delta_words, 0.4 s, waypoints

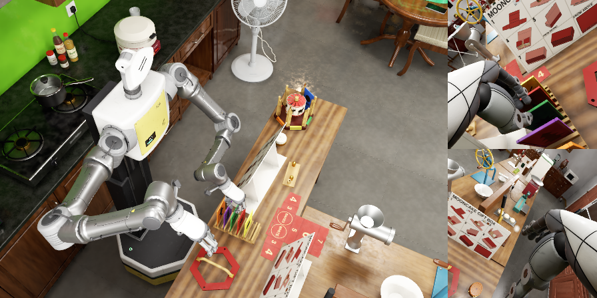R -74 1256 577, 0 100 0, 89 0 -45, 104, tips 9 -10 133, 25 112 135, 6 113 135, -11 113 131. L 67 1708 939, -1 100 0, -90 0 43, 14, tips 16 -36 134, 26 -66 136, 7 -65 135, -11 -43 71. Base. Camera 1898, 1 80 60, 100 -1 0

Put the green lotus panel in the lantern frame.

R right 0t500500500 L right 3 down 31 near 1 tipaway 0 open 1t500501500r500500500 B500500500
